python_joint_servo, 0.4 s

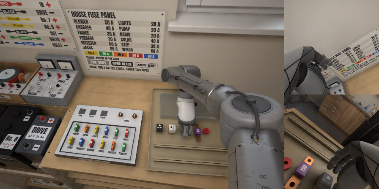R joints 66 39 -83 52 108 -99 -153, 629 -346 55, -1 1 -100, -100 6 1, 43, tips 14 21 134, 26 80 136, 6 81 136, -11 44 71. L joints 97 41 -48 94 69 -105 66, 689 69 619, 0 0 -100, -100 0 0, 104, tips 9 10 133, 25 -112 135, 7 -113 135, -11 -113 131. Torso joints 838. Base. Camera 257 -187 711, 65 4 -76, 2 -100 -3
right.servo_j([1.155, 0.673, -1.451, 0.907, 1.880, -1.734, -2.665])
right.gripper.move(0.043)
right.move_thumb(0.014, 0.021, 0.134)
right.move_index(0.026, 0.080, 0.136)
right.move_middle(0.006, 0.081, 0.136)
right.move_ring(-0.011, 0.044, 0.071)
left.servo_j([1.700, 0.721, -0.844, 1.641, 1.205, -1.839, 1.150])
left.gripper.move(0.104)
left.move_thumb(0.009, 0.010, 0.133)
left.move_index(0.025, -0.112, 0.135)
left.move_middle(0.007, -0.113, 0.135)
left.move_ring(-0.011, -0.113, 0.131)
torso.move(0.838)
base.move(0.000, 0.000, 0.000)

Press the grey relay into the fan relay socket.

right.servo_j([1.141, 0.644, -1.451, 0.862, 1.860, -1.723, -2.685])
